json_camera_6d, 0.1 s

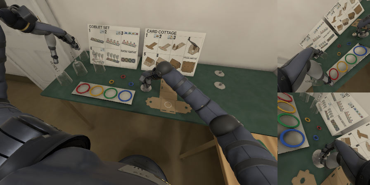R 49 -45 659, 0 63 78, -47 -69 55, 7, tips 15 36 124, 24 58 125, 6 58 125, -10 43 56, -22 42 51. L -314 -170 450, 0 62 78, -39 72 -58, 96, tips 15 12 123, 21 -106 124, 4 -106 125, -13 -107 122, -28 -104 102. Base. Head 23 51. Camera 560, 0 -62 -78
{"right": {"position": [0.049, -0.045, 0.659], "rotation": [-0.880, 0.371, -0.296, -0.474, -0.687, 0.551], "gripper": 0.007, "thumb": [0.015, 0.036, 0.124], "index": [0.024, 0.058, 0.125], "middle": [0.006, 0.058, 0.125], "ring": [-0.010, 0.043, 0.056], "little": [-0.022, 0.042, 0.051]}, "left": {"position": [-0.314, -0.170, 0.450], "rotation": [0.922, 0.303, -0.242, -0.388, 0.720, -0.575], "gripper": 0.096, "thumb": [0.015, 0.012, 0.123], "index": [0.021, -0.106, 0.124], "middle": [0.004, -0.106, 0.125], "ring": [-0.013, -0.107, 0.122], "little": [-0.028, -0.104, 0.102]}, "base": [0.000, 0.000, 0.000], "head": [0.398, 0.897]}

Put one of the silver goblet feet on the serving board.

{"right": {"position": [-0.004, -0.034, 0.650], "rotation": [-0.813, 0.456, -0.362, -0.583, -0.634, 0.508], "gripper": 0.000, "thumb": [0.016, 0.045, 0.120], "index": [0.023, 0.053, 0.123], "middle": [0.006, 0.053, 0.123], "ring": [-0.010, 0.043, 0.056], "little": [-0.021, 0.041, 0.052]}, "left": {"position": [-0.313, -0.170, 0.450], "rotation": [0.921, 0.303, -0.243, -0.388, 0.720, -0.575], "gripper": 0.096, "thumb": [0.015, 0.012, 0.123], "index": [0.021, -0.106, 0.124], "middle": [0.004, -0.106, 0.125], "ring": [-0.013, -0.107, 0.122], "little": [-0.028, -0.104, 0.102]}, "base": [0.000, 0.000, 0.000], "head": [0.398, 0.897]}
